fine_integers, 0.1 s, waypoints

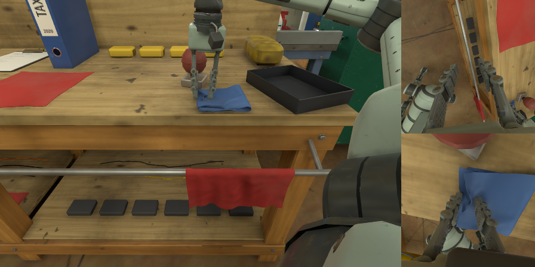R 495 -433 886, 4 3 -100, -70 -71 -5, 28. L 651 103 1047, 25 -24 -94, 66 -67 35, 44. Camera 130 -62 1108, 58 -58 -57, -70 -71 0
49456,-43298,88642,-28615,11789,-395,2781,65096,10293,104730,25996,10680,1955,4411

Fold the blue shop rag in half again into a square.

49255,-43521,88350,-28615,11794,-378,1781,65121,10264,104694,25965,10655,1964,4410
